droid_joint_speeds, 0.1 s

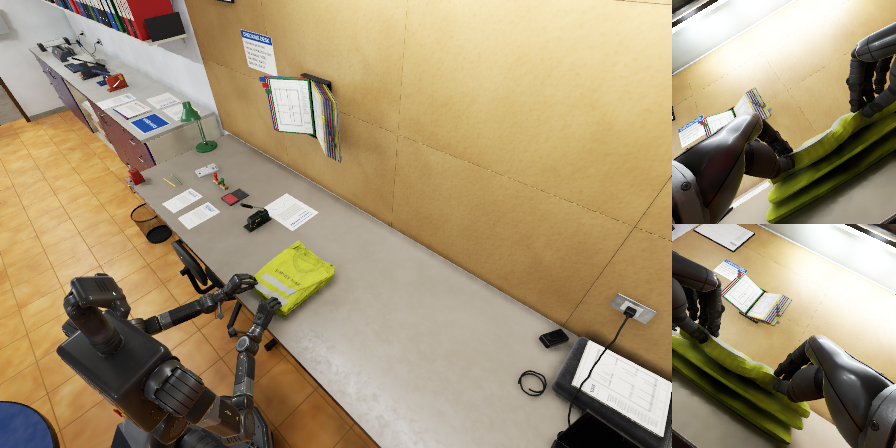R joints 8 12 -37 92 -101 -35 111, 536 -75 74, 90 6 -42, 42 3 91, 1, tips 16 36 126, 22 52 126, 4 53 126, -13 48 122, -28 49 109. L joints 19 20 -34 81 17 18 9, 576 67 75, 78 -46 -42, -37 22 -91, 3, tips 14 -34 126, 20 -51 126, 4 -52 126, -13 -49 123, -28 -49 109. Torso joints 280. Base. Camera -72 -828 1359, 62 40 -68, 50 -87 -6

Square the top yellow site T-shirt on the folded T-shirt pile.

[-0.06, 0.00, -0.02, 0.06, -0.01, -0.03, -0.02, 1.00, 0.000, 0.000, 0.000, 0.000, 0.000, 0.000, 0.000, 0.000, 0.000, 0.000, 0.000, 0.000, 0.000, 0.000, 0.000, -0.08, 0.03, 0.04, 0.13, 0.00, -0.06, -0.02, 1.00, 0.000, 0.000, 0.000, 0.000, 0.000, 0.000, 0.000, 0.000, 0.000, 0.000, 0.000, 0.000, 0.000, 0.000, 0.000, 0.000, 0.000, 0.000, 0.00]
